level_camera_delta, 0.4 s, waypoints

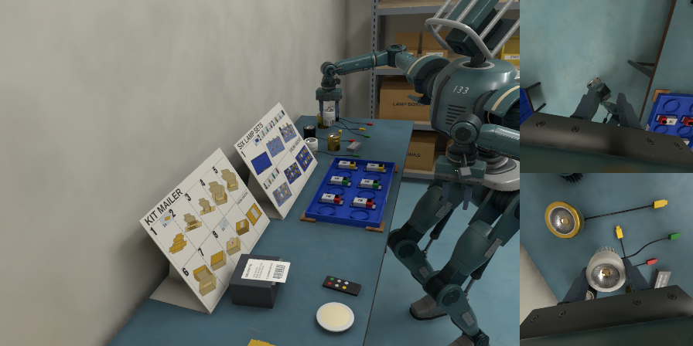R 254 699 1836, 0 100 0, 92 0 -38, 58. L 454 633 931, 0 100 0, -85 0 53, 39. Base. Camera 1605, -5 47 88, 100 10 0

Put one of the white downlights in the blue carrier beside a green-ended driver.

R584362465500500500495 L500500500 B500500500
